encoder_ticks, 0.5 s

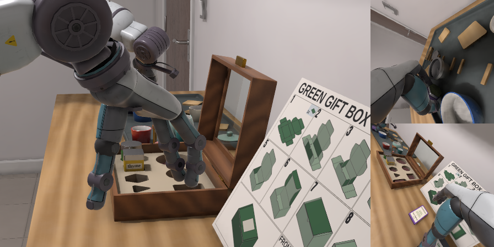R joints 95 88 -49 99 105 -69 -22, 647 -565 164, 0 0 -100, 85 53 0, 119, tips 21 -14 152, 30 130 154, 6 130 155. L joints 140 50 -120 93 72 -109 97, 718 466 37, -46 17 -87, -35 -94 0, 28, tips 21 -24 153, 22 -91 155, 9 -55 80. Torso joints 357. Base. Camera 582 -1235 423, 17 95 -26, 98 -17 1
3134,3053,1486,3178,3241,1260,1798,119,21,-14,152,30,130,154,6,130,155,3641,2621,680,3104,2867,804,3152,28,21,-24,153,22,-91,155,9,-55,80,357,0,0,2048

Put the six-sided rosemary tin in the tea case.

3134,3053,1486,3178,3241,1260,1798,119,21,-13,152,30,130,154,6,130,155,3663,2701,715,3194,2825,867,3212,13,22,-34,152,23,-81,153,9,-56,78,357,0,0,2048
